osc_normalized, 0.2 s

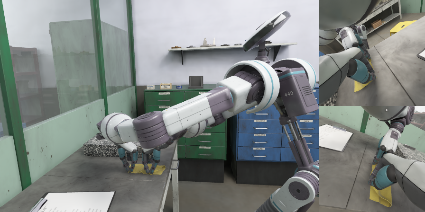R 371 540 865, -7 17 -98, 83 56 4, 0, tips 22 53 152, 24 72 155, 9 56 79. L 459 614 866, -9 3 -100, 73 68 -4, 0, tips 22 -51 154, 24 -70 155, 9 -56 79. Camera -533 1104 1401, 80 -56 -19, -58 -81 -4

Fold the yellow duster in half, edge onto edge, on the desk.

[0.015, -0.008, 0.076, 0.023, -0.030, 0.051, 1.00, 0.000, 0.000, 0.000, 0.000, 0.000, 0.000, 0.000, 0.000, 0.000, 0.008, -0.018, 0.080, -0.025, 0.027, 0.024, 1.00, 0.000, 0.000, 0.000, 0.000, 0.000, 0.000, 0.000, 0.000, 0.000]
